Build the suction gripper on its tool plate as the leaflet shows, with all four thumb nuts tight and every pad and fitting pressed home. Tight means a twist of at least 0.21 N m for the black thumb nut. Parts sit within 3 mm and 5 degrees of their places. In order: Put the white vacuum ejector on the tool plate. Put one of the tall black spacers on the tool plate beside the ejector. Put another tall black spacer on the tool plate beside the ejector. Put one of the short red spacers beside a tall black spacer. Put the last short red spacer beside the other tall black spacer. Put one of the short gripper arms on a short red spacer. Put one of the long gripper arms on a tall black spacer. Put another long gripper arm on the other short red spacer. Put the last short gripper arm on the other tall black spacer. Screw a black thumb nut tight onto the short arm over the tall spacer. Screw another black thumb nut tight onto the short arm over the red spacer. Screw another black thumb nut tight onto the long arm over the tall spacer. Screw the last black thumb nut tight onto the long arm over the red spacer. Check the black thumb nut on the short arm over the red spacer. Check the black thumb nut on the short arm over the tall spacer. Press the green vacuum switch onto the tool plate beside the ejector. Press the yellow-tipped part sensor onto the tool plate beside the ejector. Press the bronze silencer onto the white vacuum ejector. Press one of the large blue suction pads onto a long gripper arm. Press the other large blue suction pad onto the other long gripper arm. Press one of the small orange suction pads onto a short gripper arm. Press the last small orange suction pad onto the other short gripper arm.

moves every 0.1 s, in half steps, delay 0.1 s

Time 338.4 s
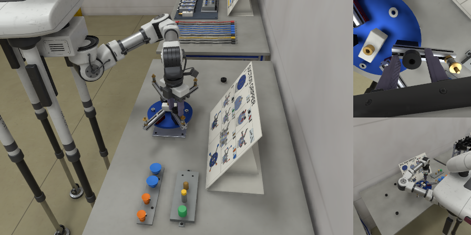C539 R492670472500600502572501430042e480621560

R500500500500436500500
R500500500500436500500
R500500500500436500500
R498500500500436500500
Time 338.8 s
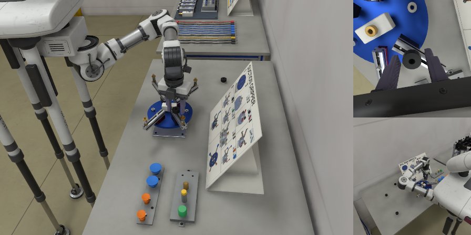C539 R492670472499600502595501469042e478617560

R500500500500434500500
R500500500500434500500
R500500500500436498500
R498500500500436498500
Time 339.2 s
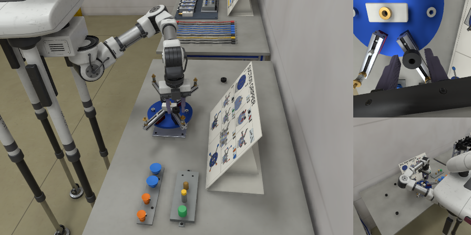C539 R492670472499600502599501516042e476612560

R498500500500436500500
R500500500500450500500
R500500500500474500500
hold
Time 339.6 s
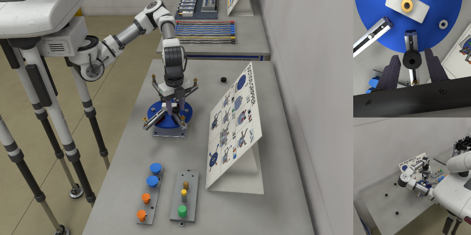C539 R492670472499600501585500553042e474607560

R500500500
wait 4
R500500500500500500493
hold
hold
R500500500500500500504
hold
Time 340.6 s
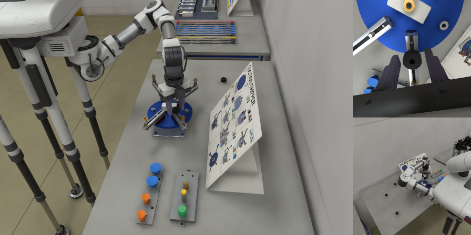C539 R492670472498600501585501553042e474607560

R500500500500500500493
hold
hold
hold
R500500500500500500493
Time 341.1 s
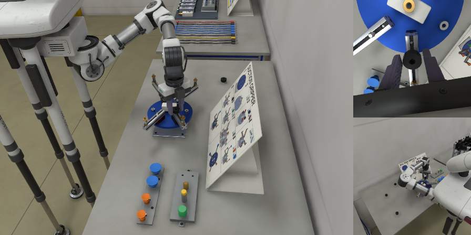C539 R492670472498600501585501553030e474607560

hold
hold
R500500500500500500493
R500500500500500500504
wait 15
R500500500500518500500
R500500500500550500500
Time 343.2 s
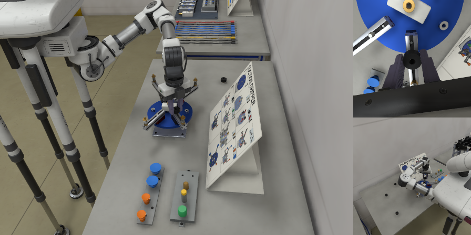C539 R492670472498600501585501553027e474607560

R500500500500574500500
R500500500500582500500
R500500500500584500500
R500500500500584500500
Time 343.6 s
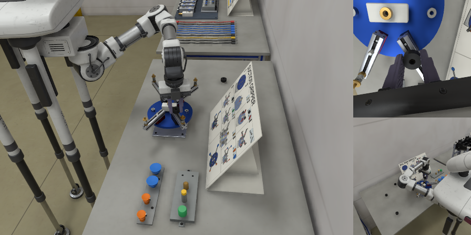C539 R492670472499600502600501496027e477613560

R502500500500584500500
R502500500500582500500
R502500500500582500500
R500500498500584500500
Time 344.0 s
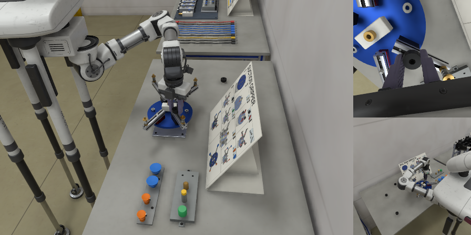C539 R492670472500600502585501447027e478618560

R500500498500584500500
R500500498500584500500
R500500500500584502500
R500500500500584502500
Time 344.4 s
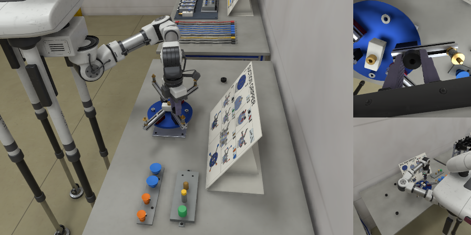C539 R492670472502600502540501408027e480623560

R500500500500584500500
R500500500500584500500
R500500500500582500500
R500500500500582500500
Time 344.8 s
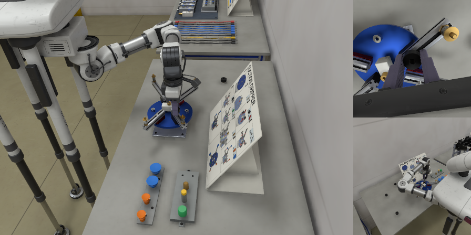C539 R492670472502600500481501402027e481628560

R500500500500584500500
R500500500500584500500
R500500500500584500500
R500500500500566500500
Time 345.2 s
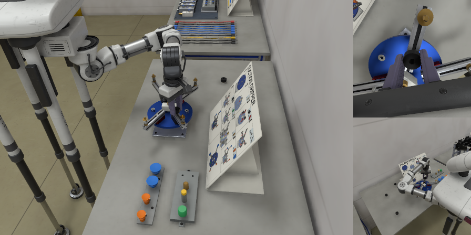C539 R492670472502600499429501429027e482633560

R500500500500534500500
hold
hold
R500500500500500500515e499492502
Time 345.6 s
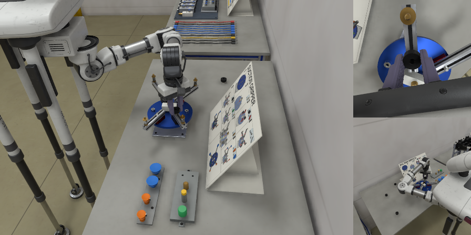C539 R492670472502600499415501447027e483635559

hold
hold
hold
hold
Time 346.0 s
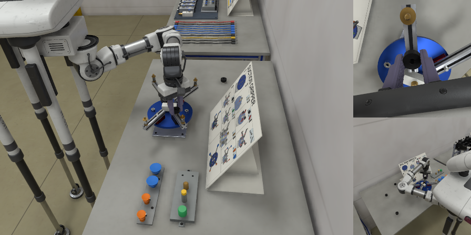C539 R492670472502600499415501447027e483634560

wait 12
R500500500500500500493
hold
hold
R500500500500500500504
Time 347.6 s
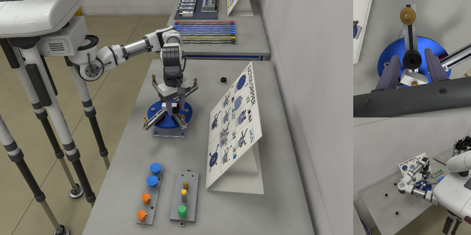C539 R492670472502600499415501447042e482634560

R500500500500500500504
R500500500500500500504
hold
hold
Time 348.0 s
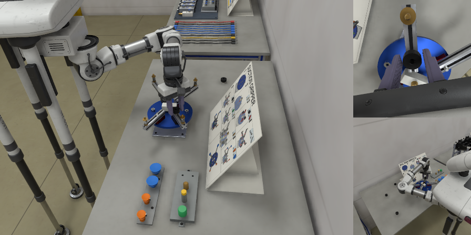C539 R492670472502600499415501447030e482634560

R500500500500500500504
hold
R500500500500500500504
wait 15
R500500500500500500515
hold
hold
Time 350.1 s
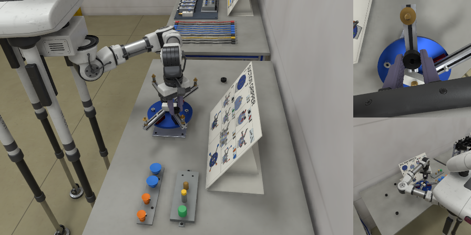C539 R492670472502600499415501447027e482634560

hold
hold
hold
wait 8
R500500500500486500500
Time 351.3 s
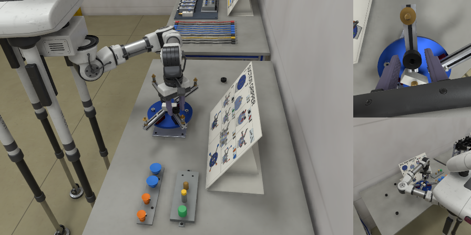C539 R492670472502600499415501447042e482634560

R500500500500462500500
R500500500500442500500
R500500500498436500500
R500500500498436500500
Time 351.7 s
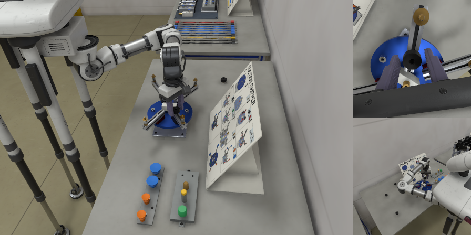C539 R492670472502600499434501425042e482632560

R500500500498436500500
R500500500500434500500
R500500500500434502500
R500500502499436502500
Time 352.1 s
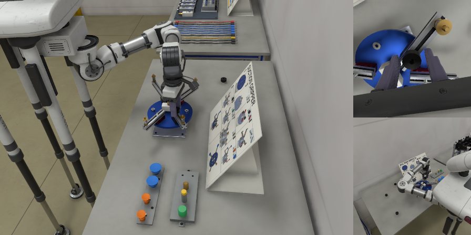C539 R492671472502600500475500403042e481629560

R500500502498436500500
R500500500500436500500
R500500498500436500500
R500500498498436500500
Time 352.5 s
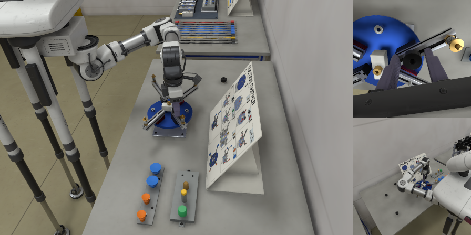C539 R492670472502600500521500402042e480625561

R500500500498436500500
R500498500500436500500
R500498500500434500500
R500500500498434500500
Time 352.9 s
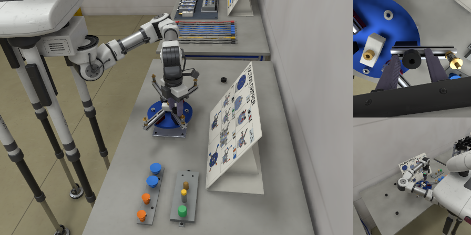C539 R492670472502600500567499426042e479620561

R500500502498436500500
R500500502498436500500
R500500500500436500500
R500500500500436500500
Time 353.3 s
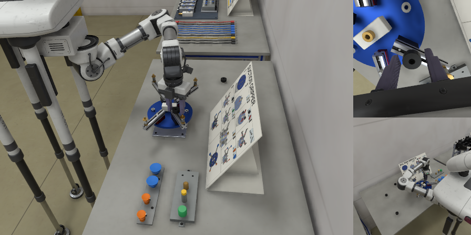C539 R492670472501600500591499459042e478617561

R500500498498436500500
R500500500498434500500
R500500500498436500500
R500500500500436502500
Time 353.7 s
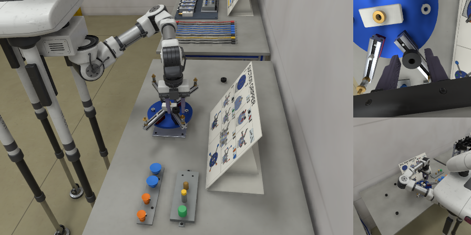C539 R492670472501600500600499504042e476612561

R500500498499436502500
R500500498500436500500
R500500500500448500500
R500500500500474500500
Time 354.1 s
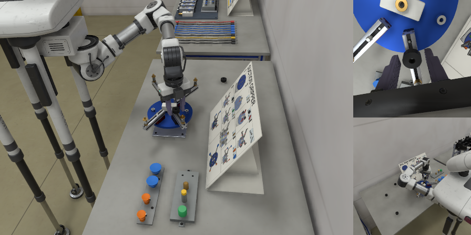C539 R492670472501600500588500548042e474607560

R500500502
hold
hold
hold
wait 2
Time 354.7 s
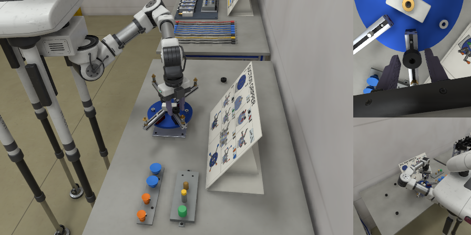C539 R492670472500600500585500553042e474606560

R500500500500500500493
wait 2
R502500500500500500493
hold
R500500500500500500493
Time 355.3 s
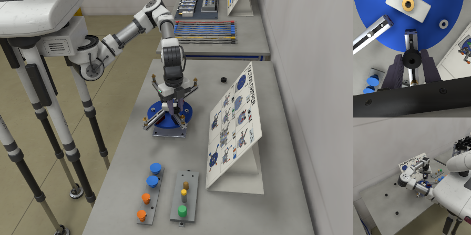C539 R492670472500600500585500553029e474606560

hold
hold
hold
R500500500500500500493
R500500500500500500504
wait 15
R500500500500506500500
R500500500500518500500
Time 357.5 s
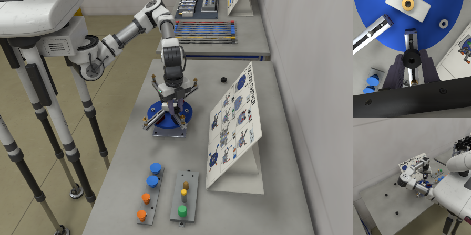C539 R492670472500600500585500553027e474606560

R500500500500528500500
R500500500500532500500
R500500500500534500500
R500500500500534498500
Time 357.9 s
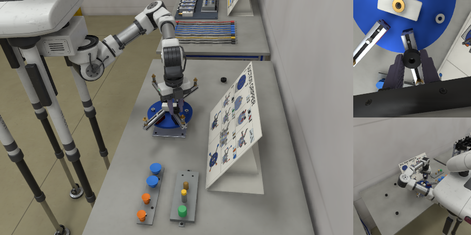C539 R492670472500600500594500535027e474608561

R500500500500532498500
R500500502500532500500
R500500502502532500500
R500500502502532500500
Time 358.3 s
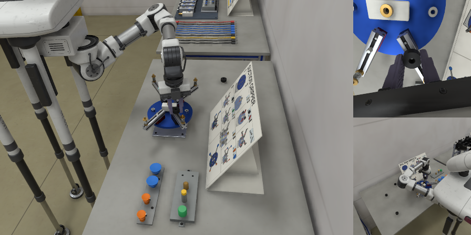C539 R492671472500600499599500513027e475610561

R500500500502532500500
R500500500500534500500
R500500500500534500500
R500500500500532498500
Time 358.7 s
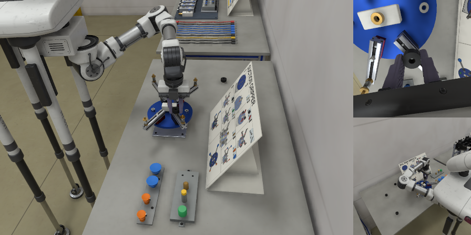C539 R492671472500600500599500489027e476613561

R500500500501532498500
R500500500501532498500
R500500500500534500500
R500500502500534500500
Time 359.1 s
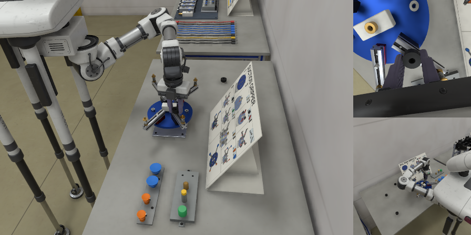C539 R492671472501600500594499467027e477615561

R500500502500526500500
hold
hold
hold
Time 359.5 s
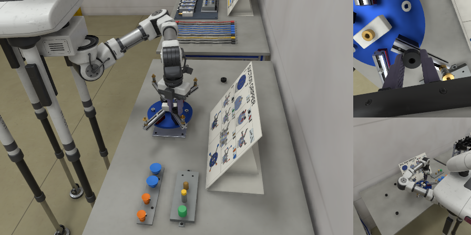C539 R492671472501600500588499453027e478617561

R500500500500516500500
R500500500501546498500
R500500500501570498500
R500500502502578500500
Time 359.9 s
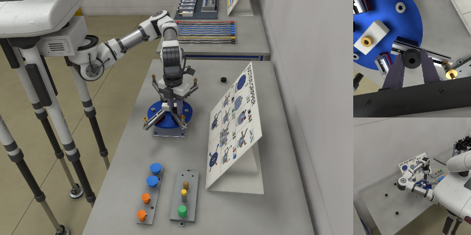C539 R492671472501600500577499436027e478618561

R500500502500578500500
R500500502500578500500
R500500500501578498500
R500500500501580498500
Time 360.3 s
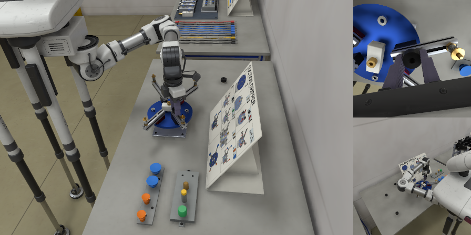C539 R492671472501600500532499405027e480623561

R500500500502580500500
R500500500502580500500
R500500500500580500500
R500500500500580500500
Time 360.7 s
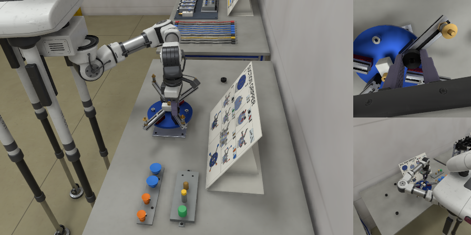C539 R492671472502600499470500405027e481629561

R500500500500568500500
R500500500500548498500
R500500500500534498500
R500500500502528500500
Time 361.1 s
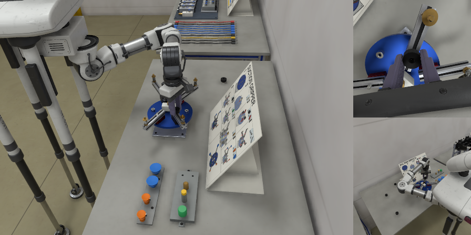C539 R492671472502600499437500422028e482631561

R500500500502528500500
R500500500500528500500
R500500500500528500500
R500500500500528500504
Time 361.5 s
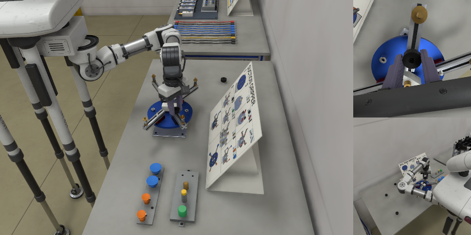C539 R492671472502600499424501435029e482632560

R500500500500528500500
R500500500500522500500
R500500500500512500504
hold
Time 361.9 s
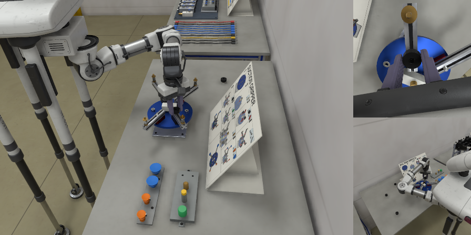C539 R492671472502600499416501446030e482633560

hold
hold
hold
R500500500500500500514
hold
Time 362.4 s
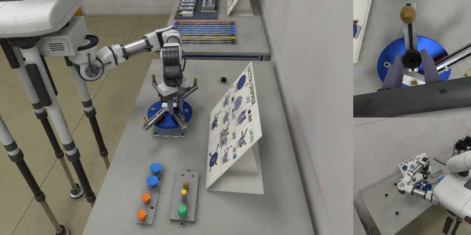C539 R492671472502600499416501447036e482633560

hold
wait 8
R500500500500486500500
R500500500500462500500
R500500500500442500500
